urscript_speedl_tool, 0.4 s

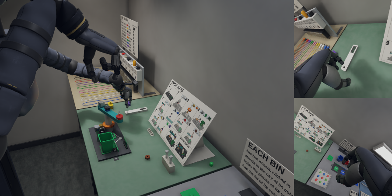R -111 231 561, 0 100 0, 93 0 37, 23, tips 14 21 124, 15 74 125, 6 43 74, -10 40 66, -21 39 59. L -105 674 1205, 9 99 -6, -24 -3 -97, 30, tips 15 -16 125, 15 -77 125, 6 -44 74, -10 -40 66, -22 -39 60. Base. Camera 788, 1 47 88, 100 -1 0

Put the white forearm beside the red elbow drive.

speedl(in_tool([0.000, 0.000, 0.000, 0.00, 0.00, 0.00]), a=5) # right
rq_move(193) # right
set_thumb([0.000, 0.000, 0.000]) # right
set_index([0.000, 0.000, 0.000]) # right
set_middle([0.000, 0.000, 0.000]) # right
set_ring([0.000, 0.000, 0.000]) # right
set_little([0.000, 0.000, 0.000]) # right
speedl(in_tool([-0.009, -0.080, 0.027, 0.09, -0.11, -0.69]), a=5) # left
rq_move(176) # left
set_thumb([0.000, 0.000, 0.000]) # left
set_index([0.000, 0.000, 0.000]) # left
set_middle([0.000, 0.000, 0.000]) # left
set_ring([0.000, 0.000, 0.000]) # left
set_little([0.000, 0.000, 0.000]) # left
set_base([0.000, 0.000, 0.000])
